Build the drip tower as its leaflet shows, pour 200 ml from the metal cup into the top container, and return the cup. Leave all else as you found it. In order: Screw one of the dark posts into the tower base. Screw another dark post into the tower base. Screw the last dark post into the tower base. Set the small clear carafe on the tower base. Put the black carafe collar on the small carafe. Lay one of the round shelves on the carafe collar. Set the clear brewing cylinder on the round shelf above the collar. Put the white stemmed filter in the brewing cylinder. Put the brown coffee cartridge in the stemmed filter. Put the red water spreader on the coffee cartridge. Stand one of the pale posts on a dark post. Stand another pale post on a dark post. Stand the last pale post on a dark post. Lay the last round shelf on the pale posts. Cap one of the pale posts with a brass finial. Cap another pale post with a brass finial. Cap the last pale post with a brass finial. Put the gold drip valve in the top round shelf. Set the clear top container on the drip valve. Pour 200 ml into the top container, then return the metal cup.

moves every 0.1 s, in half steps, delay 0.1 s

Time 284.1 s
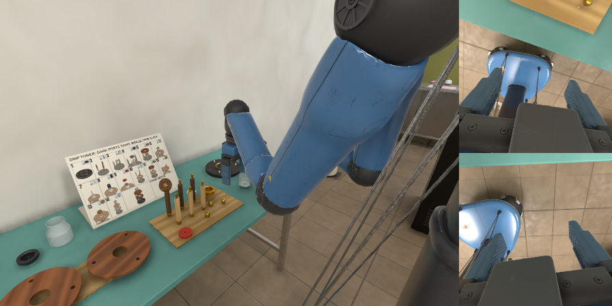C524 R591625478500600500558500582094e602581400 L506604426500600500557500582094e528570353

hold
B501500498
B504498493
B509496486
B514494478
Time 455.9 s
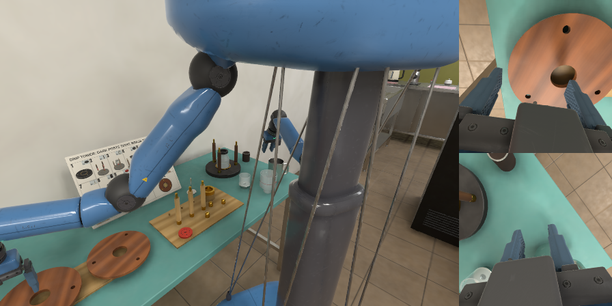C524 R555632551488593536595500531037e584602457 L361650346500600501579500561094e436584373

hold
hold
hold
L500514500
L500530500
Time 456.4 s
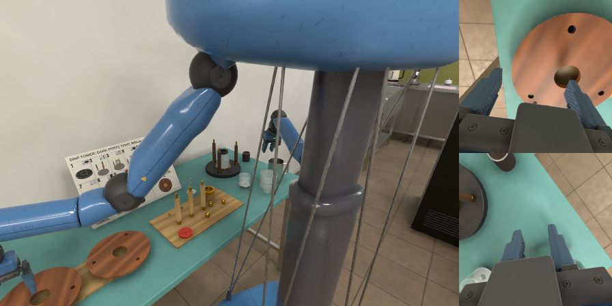C524 R555632551488593536595500531037e584602457 L361650345500600500579500561094e435583373

L500536500
L500534500
L500526500
L500518500
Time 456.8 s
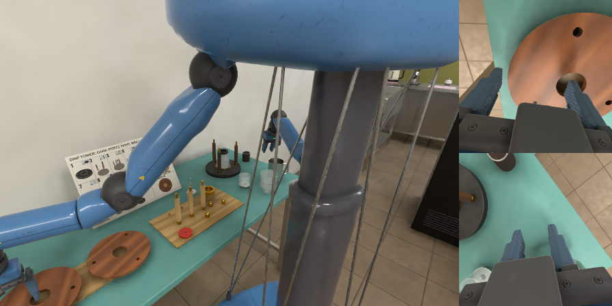C524 R555632551488593536595500531037e584602457 L361658346500600500579500561094e434582372

hold
L503502499
L503500499500500500460
L500500500500500500460
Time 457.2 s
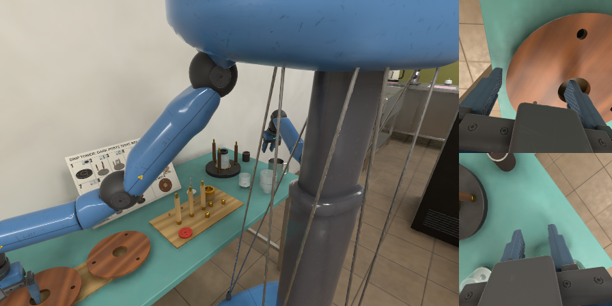C524 R555632551488593536595500531037e584602457 L361660345500600500579500561094e434582372

L498500499500500500460
L500500500
hold
L502500501500500500460
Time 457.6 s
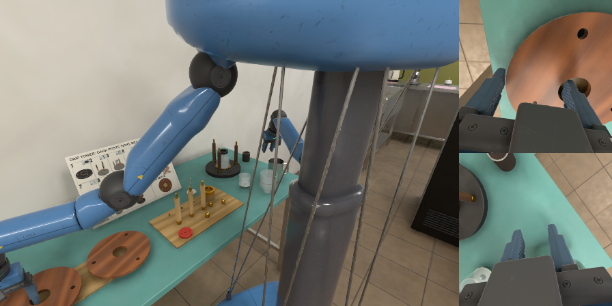C524 R555632551488593536595500531037e584602457 L361660345500600500579500561079e434582372

L502496501500500500490
L501478503502500501490
L501456507503500503490
L507440525508500506500
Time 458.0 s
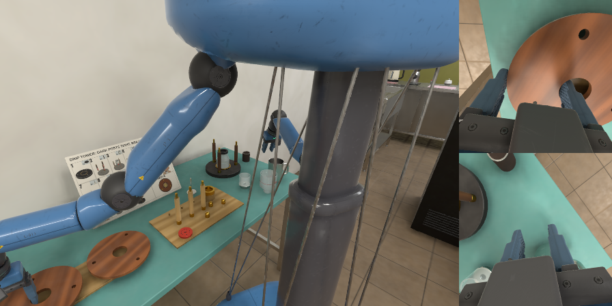C524 R554632551488593536595500531037e584602457 L361657346499600501579500561079e436584373

L515434547512500507500
L525440571513502510500
L532450589515502511500
L536460597514502508500
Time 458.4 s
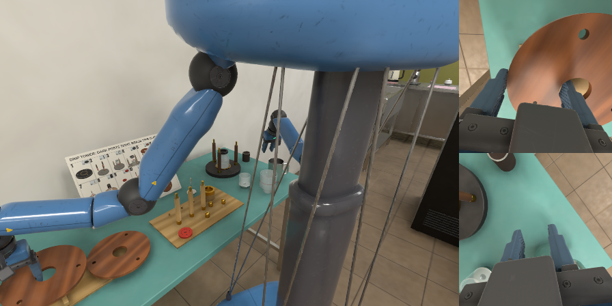C524 R555632551488593536595500531037e584602457 L365643358492599509580501561078e447593379

L535466599514502508500
L537472600512502507500
L539474600512502507500
L540478601511502505500
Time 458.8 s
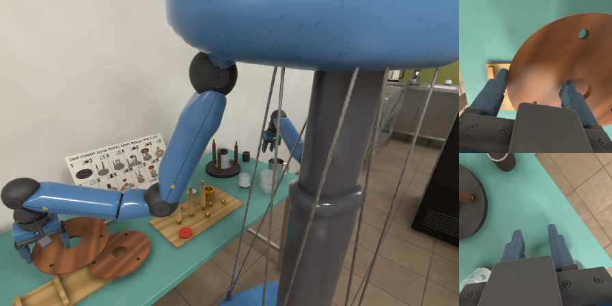C524 R555632551488593536595500531037e584602457 L372636380485597518580501560078e459599386

L542480604511502505500
L542482602511502505500
L543482600509500504500
L543482600507500503500
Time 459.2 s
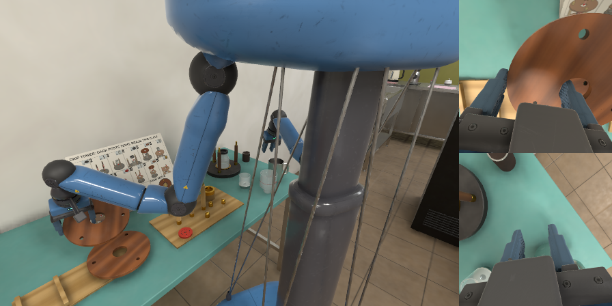C524 R555632551488593536595500531037e584602457 L382632402481595525580501559078e469603392

L543482600507502503500
L546484599507502503500
L546484597507502503500
L548482598506502502500
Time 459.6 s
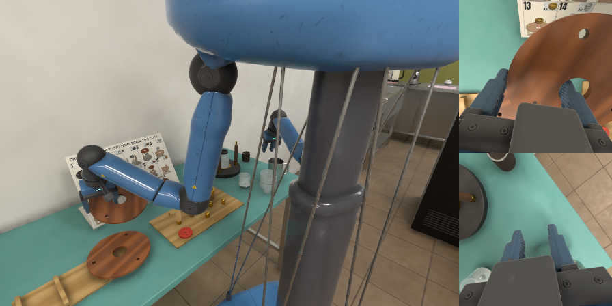C524 R555632551488593536595500531037e584602457 L391628424478593529581501559078e478604395

L549482596506502502500
L552484595
L553482596
L554482594503502499500
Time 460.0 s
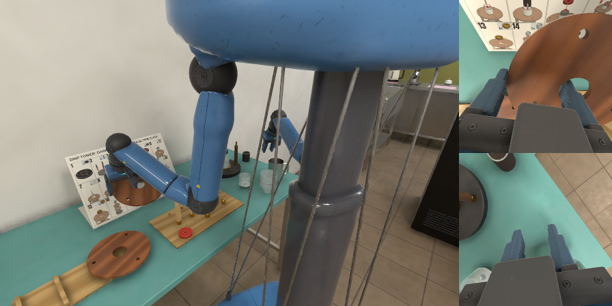C524 R555632551488593536595500531037e584602457 L402625445477592531581501559078e482605397

L555482592
L558482591501502498500
L560482590
L563484589499502497500
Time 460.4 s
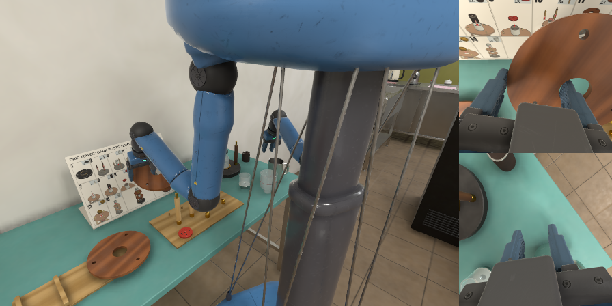C524 R555632551488593536595500531037e584602457 L414621465477592531582501558078e481604402

L562484586499504497500
L562484586497504497500
L564484587497502497500
L566484586495502496500
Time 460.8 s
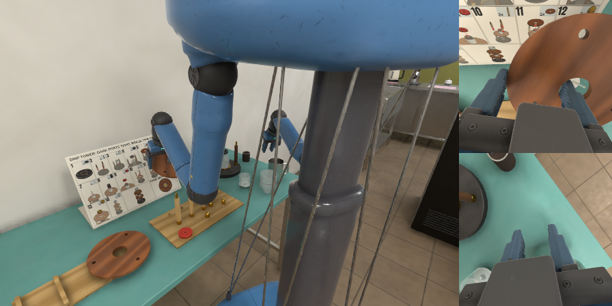C524 R555632551488593536595500531037e584602457 L428618484479593529583501556078e479602411

L567486584496502494500
L567486584496502494500
L566486581494502493500
L566486581492502492500
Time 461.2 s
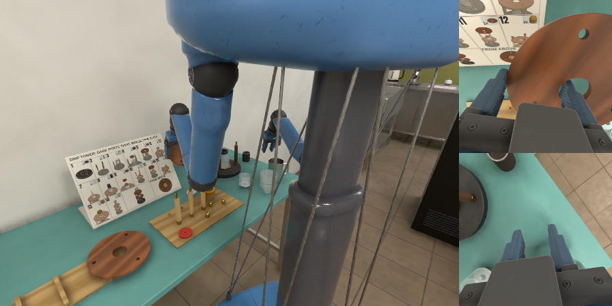C524 R555632551488593536595500531037e584602457 L443615503482595525583501556078e479598426

L568488582492502492500
L568490582492502492500
L568492582492502492500
L569494580490502492500
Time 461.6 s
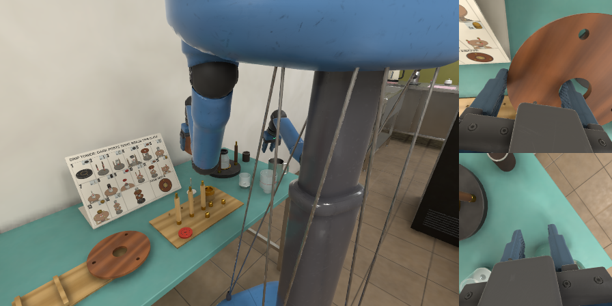C524 R555632551488593536595500531037e584602457 L457613521487598518584501555078e481590443

L569496580489502491500
L567500580489502491500
L563506574489502491500
L553512561489502491500
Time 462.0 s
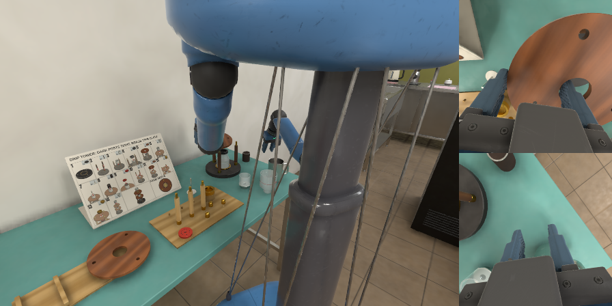C524 R555632551488593536595500531037e584602457 L472614539493599508584501554078e485575460

L542518550491502490500
L526524530492502492500
L514524514496502494500
L504514506
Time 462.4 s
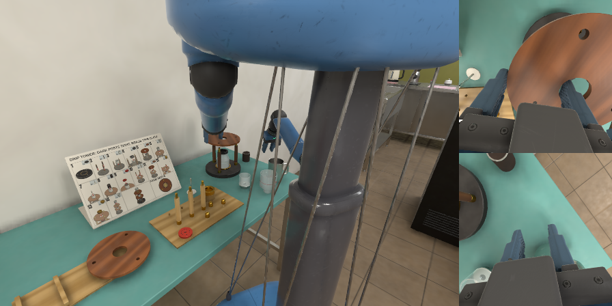C524 R555632551488593536595500531037e584602457 L480619549498600500585501553078e486564469

L498504499501500498500
L498498499
hold
hold
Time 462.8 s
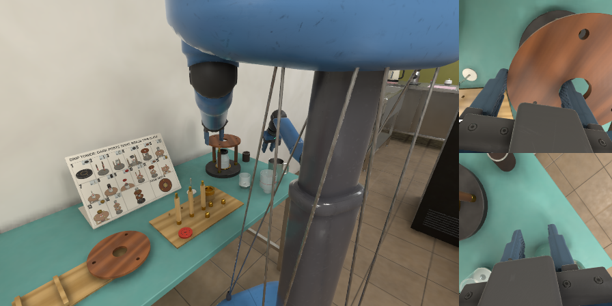C524 R555632551488593536595500531037e584602457 L480620549500600500585500552078e486564469

L498500499
L499504497
L499506497
L498504499
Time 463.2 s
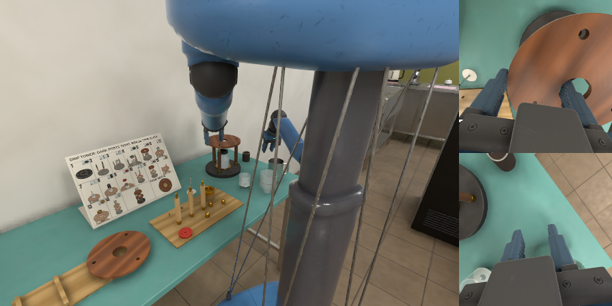C524 R555632551488593536595500531037e584602457 L480621549500600500585500552078e486564469

L500506500
L500508500
L501508498
L500508500
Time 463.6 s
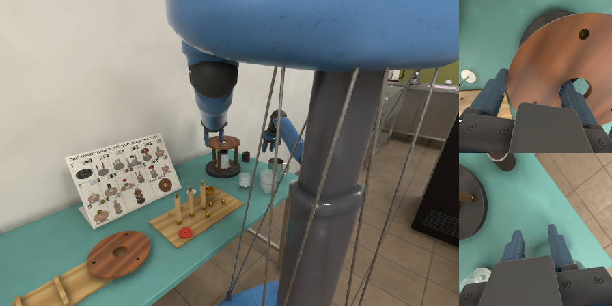C524 R555632551488593536595500531037e584602457 L480623549500600500585500552078e486564469

hold
hold
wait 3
L501496498
hold
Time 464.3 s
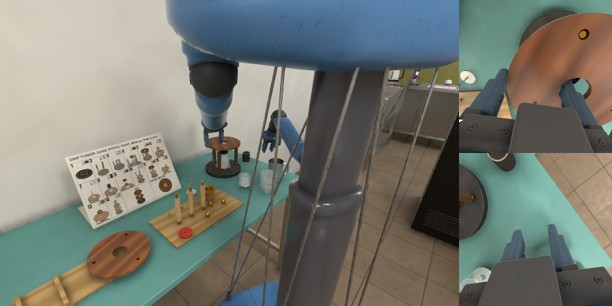C524 R555632551488593536595500531037e584602457 L480624549500600500585500552078e486564469

hold
L500498500
hold
L500500500
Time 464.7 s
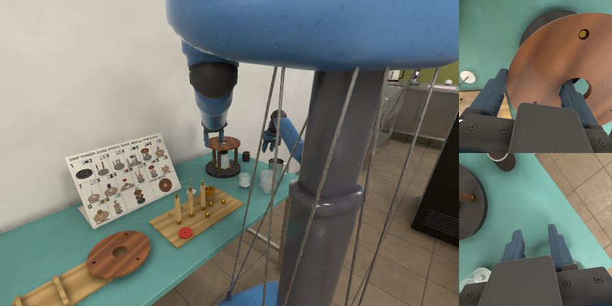C524 R555632551488593536595500531037e584602457 L480623549500600500585500552078e486564469

L500510500
L501520498
L501520498
L500516500500500500514
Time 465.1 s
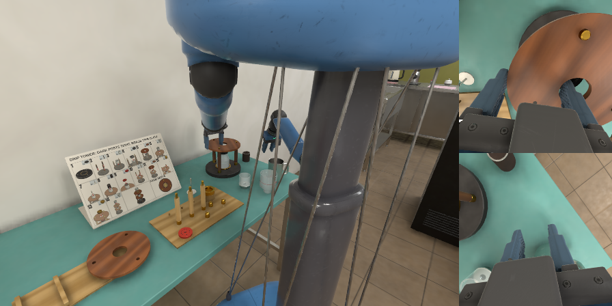C524 R555632551488593536595500531037e584602457 L480627549500600500585500552078e486564469

L500508500
hold
hold
L500496500
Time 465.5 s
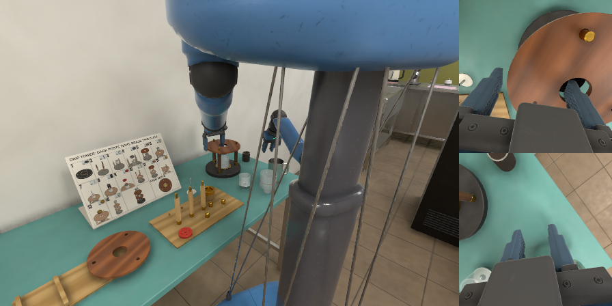C524 R555632551488593536595500531037e584602457 L480628549500600500585500552092e486564469

L500476500
L498456499
L489454491504500502500
L475462477507502503500
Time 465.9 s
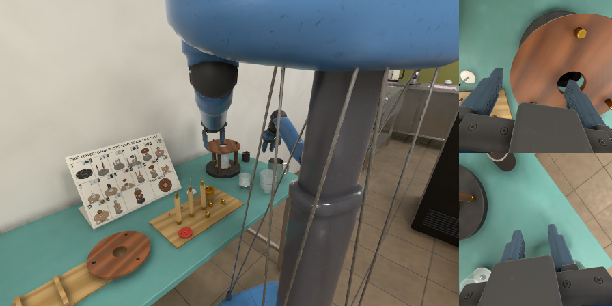C524 R555632551488593536595500531037e584602457 L479621548499600502585500552092e485566467

L454474455510504506500
L436486435513504510500
L434502419514504508500
L440514410514506508500
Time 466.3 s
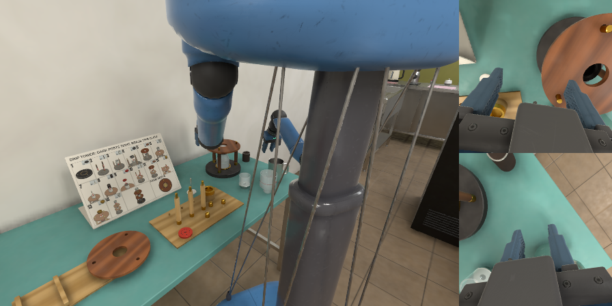C524 R555632551488593535595500531037e584602457 L467617535494599511587500550092e482582453

L446524406512506507500
L448532405510504506500
L448536405508504506500
L449534408507504505500
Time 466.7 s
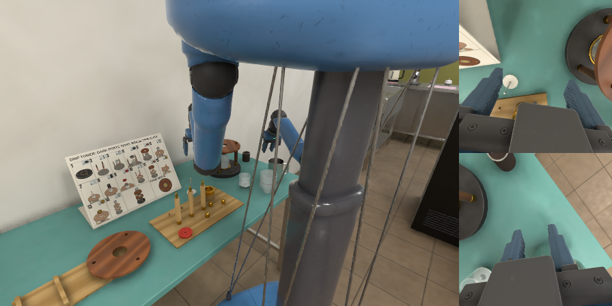C524 R555632551488593536595500531037e584602457 L456624514490597521589499546092e481596431

L455530406503504503500
L460526403501504503500
L469520412
L479516424502502501500
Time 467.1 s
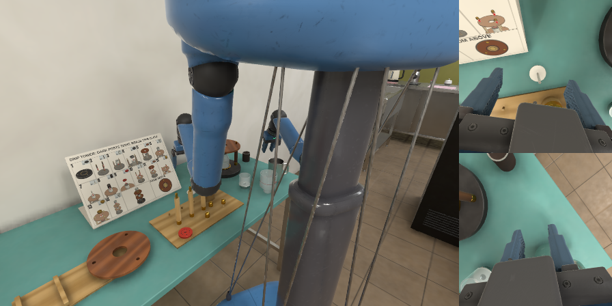C524 R555632551488593536595500531037e584602457 L447629494489597523590500544092e483603412

L485512442
L490510457
L495506476
hold
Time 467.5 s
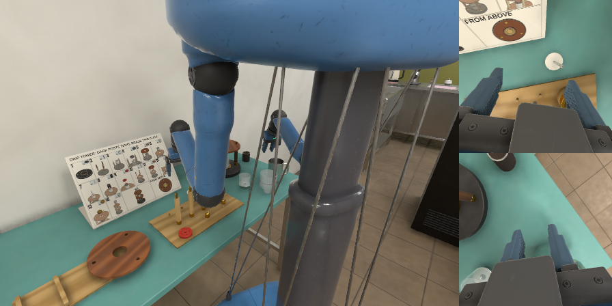C524 R555632551488593536595500531037e584602457 L445631484489596524590500543092e485604404

hold
L500500500
hold
R500496500 L501496498
R500488500e500488500 L501486498e499488502
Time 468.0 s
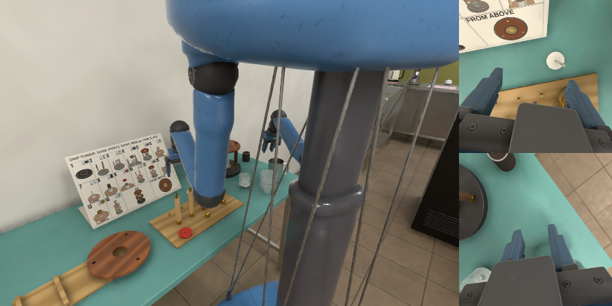C524 R555632551488593536595500531037e584602457 L445631484489596524590500543092e485604404

R500472500e501472498 L500472500e499470502
R501458498e500460500 L500458500e498460504
R501448498e499458502 L500450500e498458506
R500450500e499458502 L500450500e498458506
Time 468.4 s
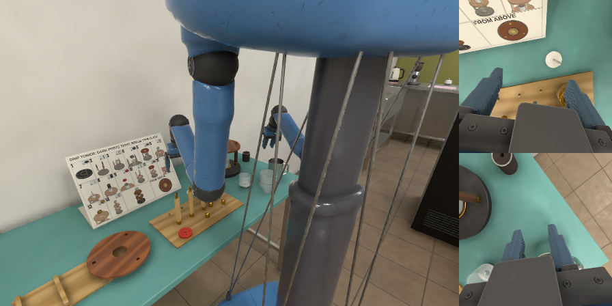C524 R555623551488593536595500531037e584594457 L445622484489596524590500543092e485597404

R500456500e499458502 L500456500e499458502
R500460500e500460500 L500458500e499460502
R500464500e501462498 L500462500e500460500
R500462500e500460500 L500462500e500460500
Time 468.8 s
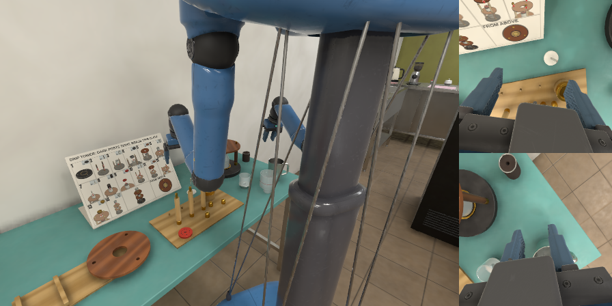C524 R555614551488593536595500531037e584585457 L445613484489596524590500543092e485588404

R501462498e501460498 L501462498e500460500
R500470500e502462496 L501470498e501460498
R500486500e502474496 L500486500e502474496
hold
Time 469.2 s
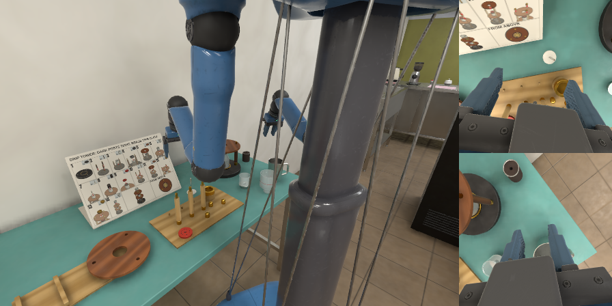C524 R555608551488593536595500531037e584577457 L445607484489596524590500543092e485580404

hold
L500498500
hold
hold
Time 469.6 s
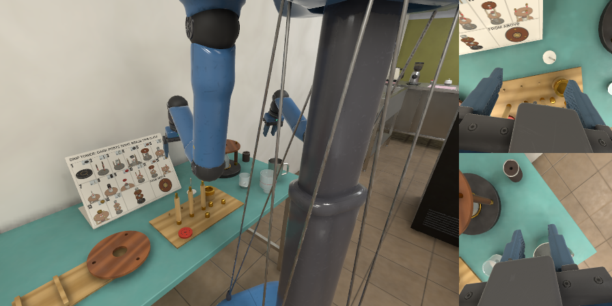C524 R555608551488593535595500531037e584578457 L445607484489596524590500543092e485580404

B500495505
B500485515
B500473527
B500462537
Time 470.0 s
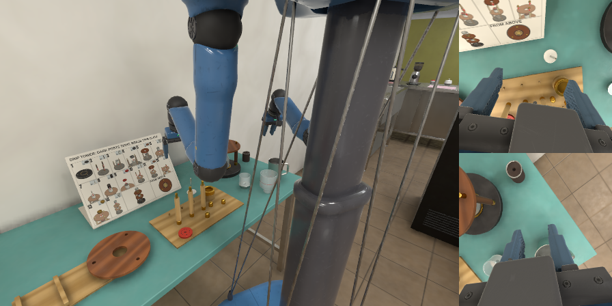C524 R552607553487593535593500536037e587578461 L446607481488596524588499547092e491580403

B501454544
B501450548
B501450549
L497500501498500499500 B501453547
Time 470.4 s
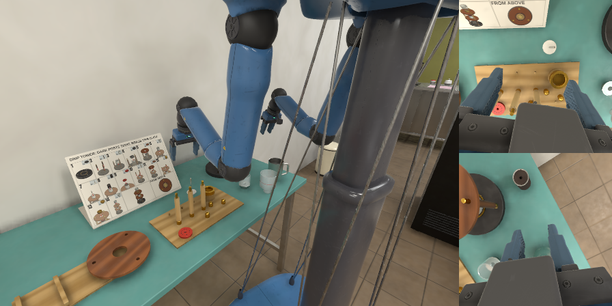C524 R551608561481593533587501549037e596578474 L455607475484596521581500559092e510580404

R496498498 B501459541
L494502498 B501469532
B500480521
B500492508
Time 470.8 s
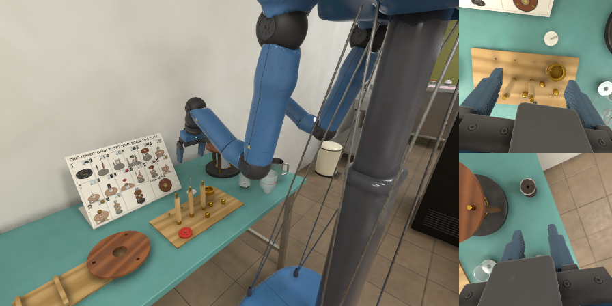C524 R547608567478593530582501557037e601578485 L461607471482597519574500567092e521580406

hold
hold
hold
hold
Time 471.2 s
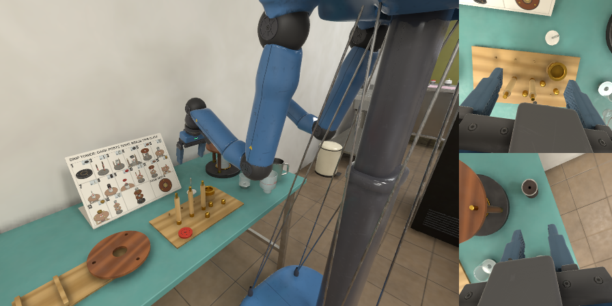C524 R546607566478593531582500557037e601578485 L460607470483597519574500567092e522580406

hold
hold
hold
hold
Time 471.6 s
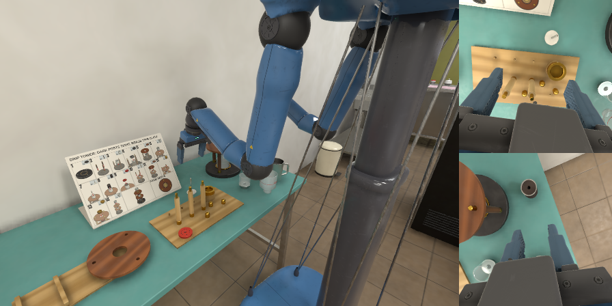C524 R547608567478593531582500557037e601578485 L460607471483597519574500567092e522580406

hold
R491508481500498500540
R482518460500498500540
R471526438502498501540
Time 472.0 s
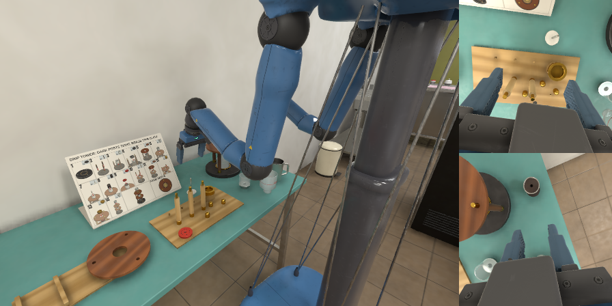C524 R544610562478593531582500558037e602578482 L460607471483597519574500567092e522580406

R462534424502496501540
R460540414502494501536
R457542411501494503500
R457544411501494503500
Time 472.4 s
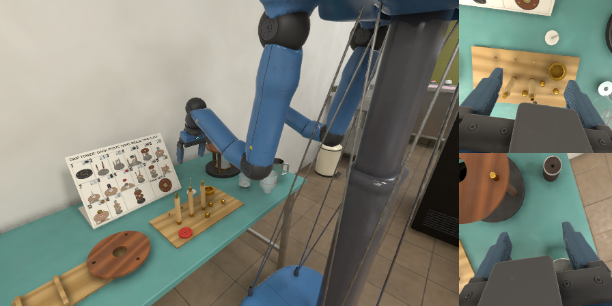C524 R536618544476592531579500561077e607580472 L460607471483597519574500567092e522580406

R454546412501494503500
R458546413501494503500
R462548413
R473554413500494500500
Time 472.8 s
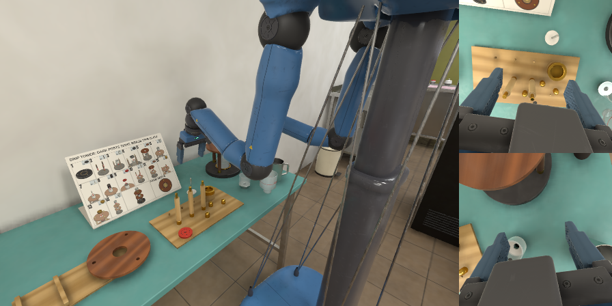C524 R527628524474591531577500563084e611581466 L460607471483597519574500567092e522580406

R482554417502494501500
R492552430501496503500
R496546446499496502500
R497538466499496502500
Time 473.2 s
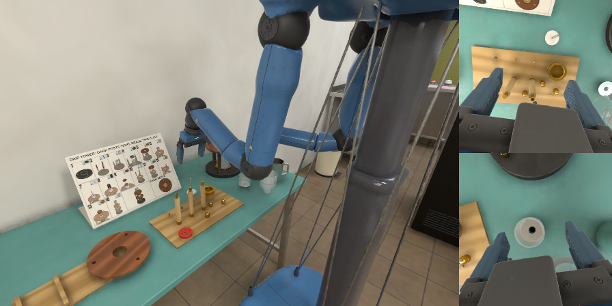C524 R524640509473591532575499566084e616581464 L460607471483597519574500567092e522580406

R495530481499496502500
R499516493
hold
R500500500
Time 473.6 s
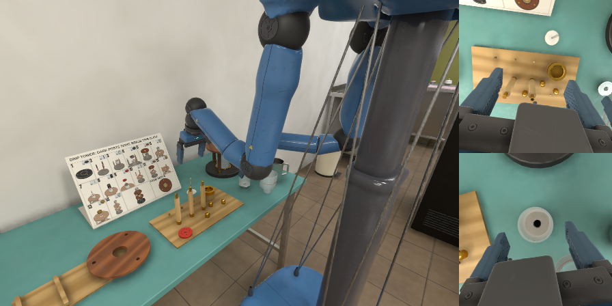C524 R524644507471591531574500567084e616581464 L460607471483597519574500567092e522580406

hold
R500502500
R496514505
R491530511
R488538514
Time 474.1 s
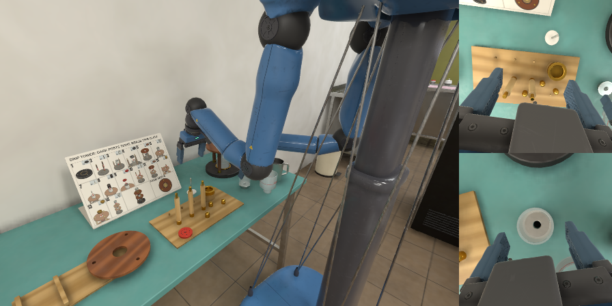C524 R523648508471591531574500567084e614581464 L460607471483597519574500567092e522580406

R488538512
R492530510
R495520507
R497510503
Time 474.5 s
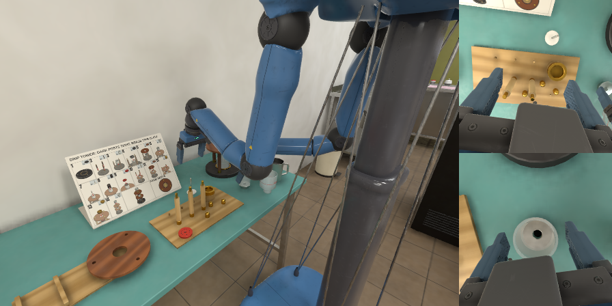C524 R521655510472591531574500567084e610581466 L460607471483597519574500567092e522580406

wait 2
R500500500500500500460
R500500500500500500460
R500498500500500500460
hold
